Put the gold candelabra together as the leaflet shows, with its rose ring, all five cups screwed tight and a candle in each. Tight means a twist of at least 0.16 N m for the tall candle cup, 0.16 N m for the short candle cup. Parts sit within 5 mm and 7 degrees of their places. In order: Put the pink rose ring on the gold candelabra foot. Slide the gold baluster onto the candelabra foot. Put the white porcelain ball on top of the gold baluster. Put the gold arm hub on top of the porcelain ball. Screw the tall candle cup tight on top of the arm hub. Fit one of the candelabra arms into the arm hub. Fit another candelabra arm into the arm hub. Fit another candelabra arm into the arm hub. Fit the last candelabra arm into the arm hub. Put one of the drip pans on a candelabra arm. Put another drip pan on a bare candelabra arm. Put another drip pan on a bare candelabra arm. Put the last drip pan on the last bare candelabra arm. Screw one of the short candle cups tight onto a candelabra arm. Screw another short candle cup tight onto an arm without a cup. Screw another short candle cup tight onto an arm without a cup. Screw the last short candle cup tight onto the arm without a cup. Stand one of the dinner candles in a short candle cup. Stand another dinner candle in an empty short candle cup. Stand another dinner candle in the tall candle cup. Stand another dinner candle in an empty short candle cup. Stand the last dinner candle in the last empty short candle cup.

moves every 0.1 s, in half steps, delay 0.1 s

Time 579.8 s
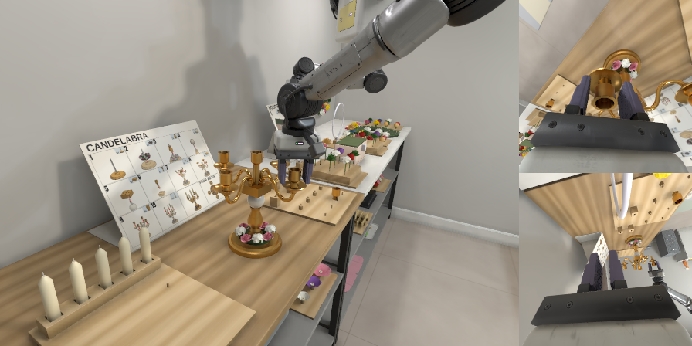C520 R533542579470582451585500448014e627513611 L520563417499600502402500480046e566468367

L500500500502434500500
L500500500500434500500
L500500502500434498500
L500500500500436498500
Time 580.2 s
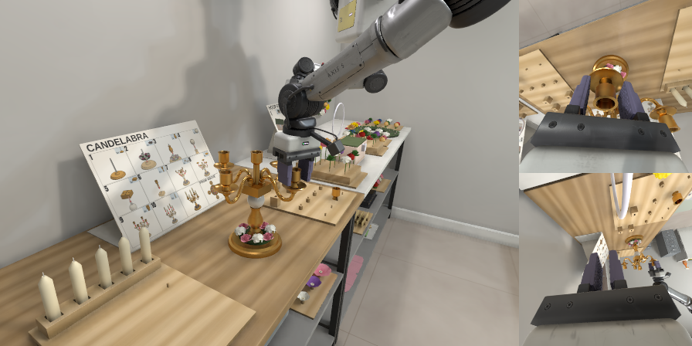C520 R533542579470582451585500448014e627513611 L520563417499600502422500438046e567469367

L500500498502436498500
L500500500502434500500
L500500500500446500500
L500500500500470500500
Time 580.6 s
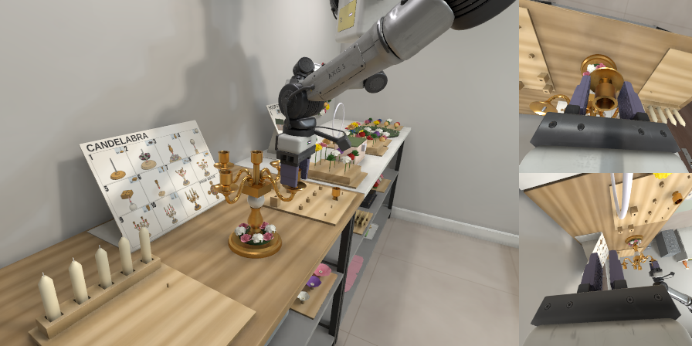C520 R533542579470582451585500448014e627513611 L520563417498600502455501411046e568469368

hold
hold
hold
hold
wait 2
